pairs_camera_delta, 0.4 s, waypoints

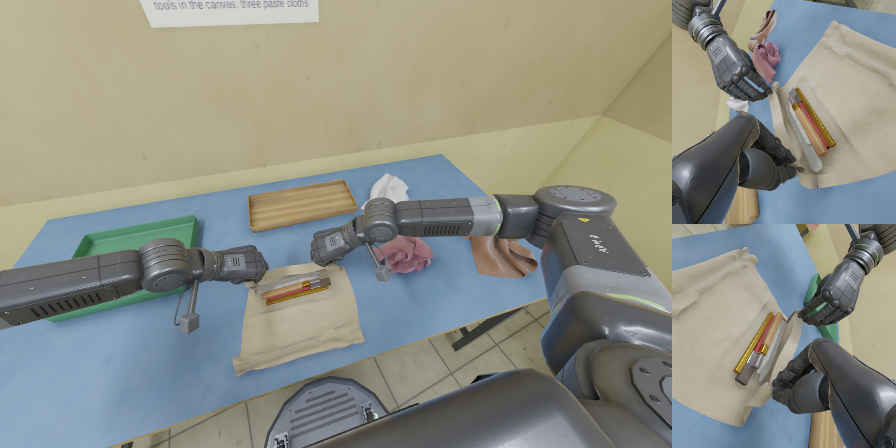R -26 101 618, -10 39 91, -97 17 -18, 0, tips 15 39 125, 21 50 126, 4 50 126, -13 47 122, -27 49 109. L -204 135 583, -10 40 91, -95 24 -20, 0, tips 14 -37 126, 22 -48 125, 4 -49 126, -12 -47 122, -28 -49 109. Base. Camera 599, 1 -67 -74

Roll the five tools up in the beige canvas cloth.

R: position x=+9 y=+21 z=-9 rotation rx=+4.7 ry=-1.0 rz=+0.9 thumb thumb_x=+2 thumb_y=+14 thumb_z=-5 index index_x=-1 index_y=-8 index_z=-3 middle middle_x=+0 middle_y=-4 middle_z=-2 ring ring_x=+0 ring_y=+0 ring_z=+0 little little_x=+0 little_y=+0 little_z=+0 | L: position x=+4 y=+24 z=-12 rotation rx=+4.3 ry=-1.0 rz=+1.1 thumb thumb_x=+3 thumb_y=-15 thumb_z=-5 index index_x=-1 index_y=+6 index_z=-2 middle middle_x=+0 middle_y=+4 middle_z=-2 ring ring_x=+0 ring_y=+0 ring_z=+0 little little_x=+0 little_y=-1 little_z=+0
